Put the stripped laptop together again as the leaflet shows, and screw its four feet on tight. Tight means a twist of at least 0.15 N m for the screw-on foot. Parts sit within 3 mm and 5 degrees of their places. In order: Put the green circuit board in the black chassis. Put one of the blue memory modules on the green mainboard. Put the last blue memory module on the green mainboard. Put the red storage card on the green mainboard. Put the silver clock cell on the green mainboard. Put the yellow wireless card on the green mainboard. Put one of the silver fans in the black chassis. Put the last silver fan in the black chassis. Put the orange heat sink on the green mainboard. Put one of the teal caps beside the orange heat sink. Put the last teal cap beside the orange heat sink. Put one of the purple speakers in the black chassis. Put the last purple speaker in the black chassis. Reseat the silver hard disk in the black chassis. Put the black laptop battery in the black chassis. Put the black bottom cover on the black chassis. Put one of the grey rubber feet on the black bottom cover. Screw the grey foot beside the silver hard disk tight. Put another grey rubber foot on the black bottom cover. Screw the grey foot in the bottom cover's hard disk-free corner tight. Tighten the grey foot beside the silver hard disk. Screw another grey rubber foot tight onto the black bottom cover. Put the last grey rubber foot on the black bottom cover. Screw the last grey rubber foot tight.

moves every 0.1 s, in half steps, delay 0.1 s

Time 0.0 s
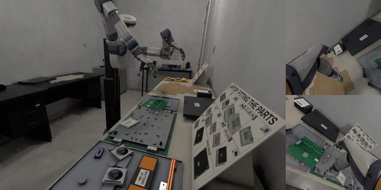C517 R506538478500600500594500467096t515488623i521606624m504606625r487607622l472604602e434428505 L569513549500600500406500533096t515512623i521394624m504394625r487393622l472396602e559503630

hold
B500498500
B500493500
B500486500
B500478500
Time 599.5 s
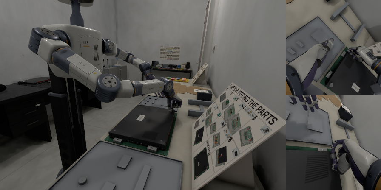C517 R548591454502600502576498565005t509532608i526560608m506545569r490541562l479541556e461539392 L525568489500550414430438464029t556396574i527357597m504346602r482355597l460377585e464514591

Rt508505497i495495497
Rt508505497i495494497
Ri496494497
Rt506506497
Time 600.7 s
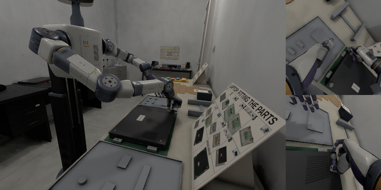C517 R548592454501600502576498565011t507529607i529564608m506545569r490541562l479541556e461540393 L525568489500550414430438464029t556396574i527357597m504346602r482355597l460377585e464514591

Rt500506499i499493498
Rt505509499i496492498
Rt505509498i495492498
Rt506506499i497496499
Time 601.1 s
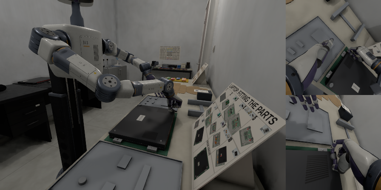C517 R548592454502600502576498565003t506533607i528558608m506545569r490541562l479541556e461539392 L525568489500550414430438464029t556396574i527357597m504346602r482355597l460377585e464514591

Ri496496498
Rt508505497i496496497
Rt508505497i495496497
Rt509505497i495496497
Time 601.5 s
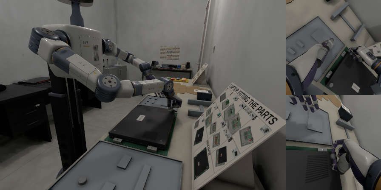C517 R548591454502600502576498565005t509532608i525561608m506545569r490541562l479541556e461539392 L524568489500550414430438464029t556396574i527357597m504346602r482355597l460377585e464514591

Rt509505496i495495496
Rt508505496i496494496
Rt507506496i497493496
Ri498493497
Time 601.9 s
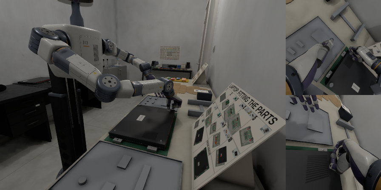C517 R547591454502600502576498565008t516531607i519563608m506545569r490541562l479541556e460540392 L524568489500550414430438464029t556396574i527357597m504346602r482355597l460377585e464515591

Rt502498499i499502499
Rt501497499i499504499
Rt499497500i501504500
Rt495498500i505502500
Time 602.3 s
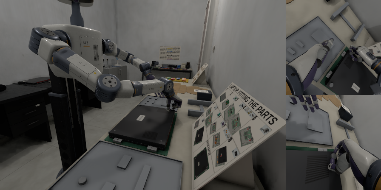C517 R548592454501600502576498565013t517528607i518566608m506545569r490541562l479541556e461540392 L525568489500550414430438464029t556396574i527357597m504346602r482355597l460377585e464515591

Rt490501500i510499500
Rt488502500i511496500
Rt491504500i507495500
Rt498505500i502494500
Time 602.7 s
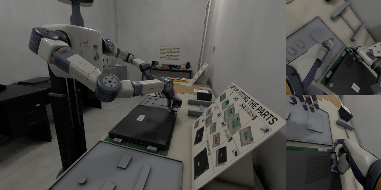C517 R548592454501600502576498565010t505529607i530563608m506545569r490541562l479541556e461540392 L525568489500550414430438464029t556396574i527357597m504346602r482355597l460377585e464514591

Rt504508499i497492498
Rt506509498i495492497
Rt507507499
Rt507506498i496496498
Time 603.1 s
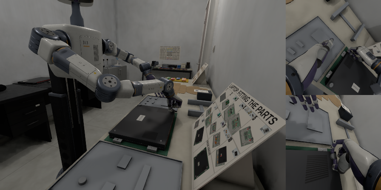C517 R548592454502600502576498565003t506533607i528559608m506545569r490541562l479541556e461539392 L525568489500550414430438464029t556396574i527357597m504346602r482355597l460377585e464514591

hold
Rt508505497i495496497
Rt510505497i495496497
Rt511504497i495496497
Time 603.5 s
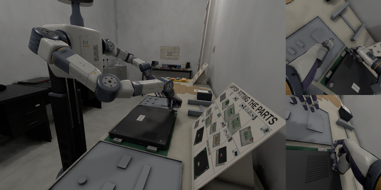C517 R547591454502600502576498565005t507532608i525561609m506545569r490541562l479541556e461539392 L524568489500550414430438464029t556396574i527357597m504346602r482355597l460377585e464514591

Rt511505496i495495496
Rt510505496i495494496
hold
Rt505498499i498500499
